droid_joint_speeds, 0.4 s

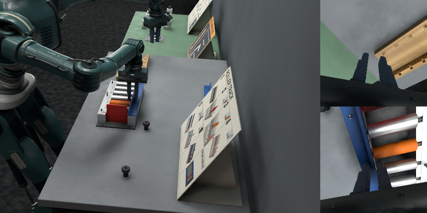R joints 79 21 -86 94 -100 90 -18, 450 -43 67, 0 0 -100, -100 -1 0, 14. L joints 87 68 -88 75 89 -89 -42, 487 487 112, 0 0 -100, -76 -64 0, 22. Torso joints 408. Base. Camera 634 -1520 858, -4 87 -49, 100 8 5

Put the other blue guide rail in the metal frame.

[0.17, 0.06, 0.13, 0.03, 0.17, 0.17, -0.04, 0.87, 0.00, 0.00, 0.00, 0.00, 0.00, 0.00, 0.00, 0.80, 0.000, 0.000, 0.000, 0.000]
